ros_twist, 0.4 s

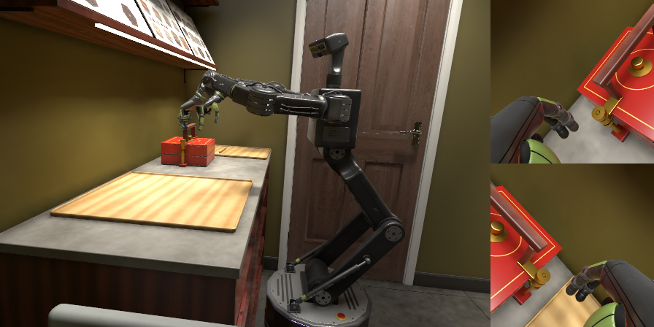R 619 -242 1052, 0 0 -100, 97 23 0, 60, tips 15 9 125, 24 84 126, 6 85 125, -10 40 66, -21 39 59. L 619 120 1052, 1 0 -100, -94 33 -1, 60, tips 15 -9 124, 24 -84 126, 6 -84 125, -10 -40 66, -21 -39 59. Base. Camera 289 1425 1196, 7 -97 -22, -100 -8 4

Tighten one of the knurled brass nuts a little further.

right_twist: {linear: {x: -0.050, y: -0.038, z: 0.011}, angular: {x: 0.00, y: -0.01, z: 0.13}}
right_gripper: {position: 0.061}
right_thumb: {thumb_x: 0.000, thumb_y: 0.000, thumb_z: 0.000}
right_index: {index_x: 0.000, index_y: 0.000, index_z: 0.000}
right_middle: {middle_x: 0.000, middle_y: 0.000, middle_z: 0.000}
right_ring: {ring_x: 0.000, ring_y: 0.000, ring_z: 0.000}
right_little: {little_x: 0.000, little_y: 0.000, little_z: 0.000}
left_twist: {linear: {x: -0.048, y: 0.041, z: 0.013}, angular: {x: 0.00, y: 0.00, z: -0.05}}
left_gripper: {position: 0.060}
left_thumb: {thumb_x: 0.000, thumb_y: 0.000, thumb_z: 0.000}
left_index: {index_x: 0.000, index_y: 0.000, index_z: 0.000}
left_middle: {middle_x: 0.000, middle_y: 0.000, middle_z: 0.000}
left_ring: {ring_x: 0.000, ring_y: 0.000, ring_z: 0.000}
left_little: {little_x: 0.000, little_y: 0.000, little_z: 0.000}
cmd_vel: {linear: {x: 0.000, y: 0.000}, angular: {z: 0.000}}
